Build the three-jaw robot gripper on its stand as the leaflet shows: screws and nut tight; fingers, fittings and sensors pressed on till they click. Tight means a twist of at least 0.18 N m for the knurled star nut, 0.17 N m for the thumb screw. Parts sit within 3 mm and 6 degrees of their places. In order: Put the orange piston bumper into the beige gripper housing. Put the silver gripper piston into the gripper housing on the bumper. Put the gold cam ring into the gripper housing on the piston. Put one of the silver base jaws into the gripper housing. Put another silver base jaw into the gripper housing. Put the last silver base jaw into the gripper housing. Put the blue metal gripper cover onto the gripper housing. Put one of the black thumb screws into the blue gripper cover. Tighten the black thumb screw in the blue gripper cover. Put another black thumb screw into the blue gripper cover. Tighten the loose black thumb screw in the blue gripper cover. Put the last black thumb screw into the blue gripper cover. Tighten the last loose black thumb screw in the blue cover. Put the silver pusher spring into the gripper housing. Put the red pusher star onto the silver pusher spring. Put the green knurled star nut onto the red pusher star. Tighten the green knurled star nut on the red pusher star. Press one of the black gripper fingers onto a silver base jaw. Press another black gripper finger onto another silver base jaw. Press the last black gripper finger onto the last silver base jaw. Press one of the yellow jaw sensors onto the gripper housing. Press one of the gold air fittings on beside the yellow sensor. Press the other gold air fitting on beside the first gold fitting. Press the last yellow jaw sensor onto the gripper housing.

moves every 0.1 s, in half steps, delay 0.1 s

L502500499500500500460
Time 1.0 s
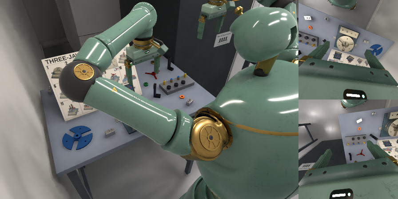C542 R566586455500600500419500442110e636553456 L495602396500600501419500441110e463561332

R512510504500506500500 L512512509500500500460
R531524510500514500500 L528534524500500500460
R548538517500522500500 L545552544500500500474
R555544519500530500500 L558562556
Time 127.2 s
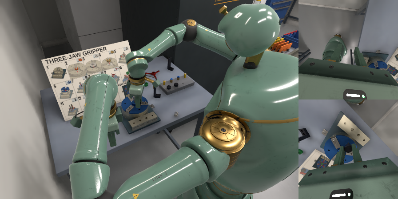C542 R487646404500600500484500401023e542579450 L468630345500600500463500593038e477597276

hold
hold
R501500497
R502504495
R503508497
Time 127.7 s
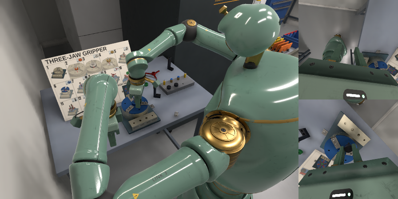C542 R487647404500600500484500401023e542579450 L468630345500600500463500593038e477597276

R502510499
R500508500
R500506500
R502504499
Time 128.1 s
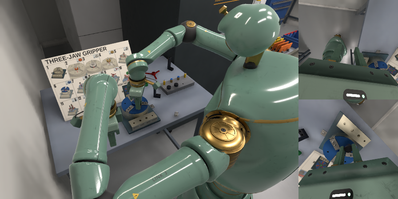C542 R487649403500600500484500401023e542580450 L468630345500600500463500593038e477597276

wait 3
R500498500
R500500500
R500504500
R500508500
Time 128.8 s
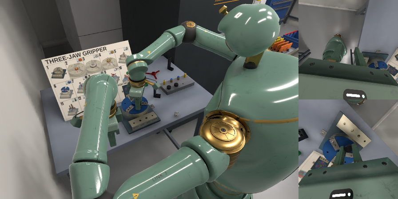C542 R487649403500600500484500401023e542581450 L468630345500600500463500593038e477597276

R500508500
R502506499
R500504500
hold
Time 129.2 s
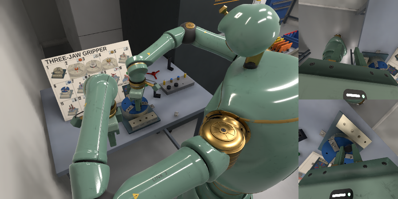C542 R487651403500600500484500401023e542582450 L468630345500600500463500593038e477597276

hold
R500502500500546500500
R500502500500592500500
R500502500500610500500
R500500500502612499500
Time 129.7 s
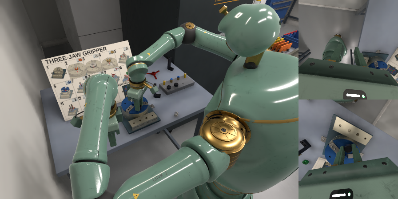C542 R487651403500600500454500411023e542582450 L468630345500600500463500593038e477597276

R500500500502612499500
R500500500500614500500
R500500500500614500500
R500500500500612500500
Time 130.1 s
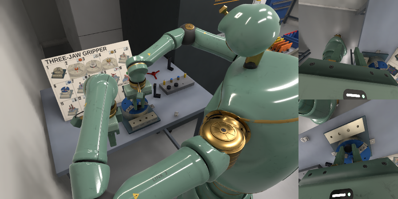C542 R487651403500600500403500474023e541584450 L468630345500600500463500593038e477597276

R500500500500612500500e497518503
R500500500500612500500
R498500501500612500500
R497500499500612500500
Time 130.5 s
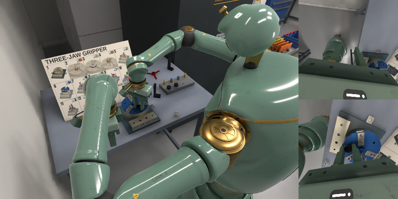C542 R487651403500600499416500554023e541587451 L468630345500600500463500593038e477597276

R497500499500612500500
R498500501500612500500
R498500501502612499500
R498500501502610499500e498522501
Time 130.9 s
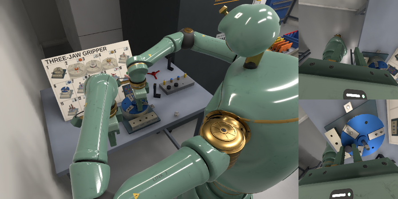C542 R487651403500600499483501598023e541589452 L468630345500600500463500593038e477597276

R498498501501612502500
R498498501501612502500
R498498501501612502500
R498498501501612502500
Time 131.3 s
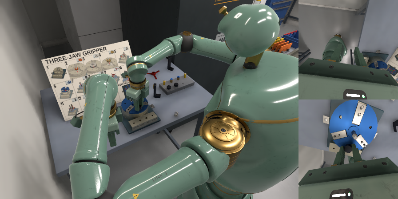C542 R487651403500600500560500580023e541594452 L468630345500600500463500593038e477597276

R498498501500612500500
R498498501500612500500
R498498501503612501500
R498498501502612499500e499526496
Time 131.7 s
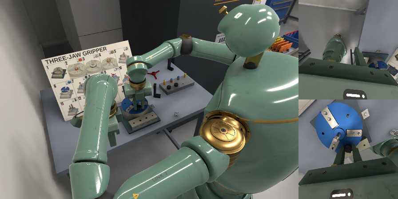C542 R487651403500600499600500509023e541598452 L468630345500600500463500593038e477597276

R498498501500612500500
R497498499501612502500
R497496499501612502500
R497496499499604503500
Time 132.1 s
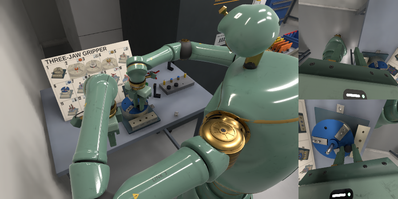C542 R487652403501600500574500433023e541603452 L468630345500600500463500593038e477597276

R497496499499566503500
hold
hold
hold
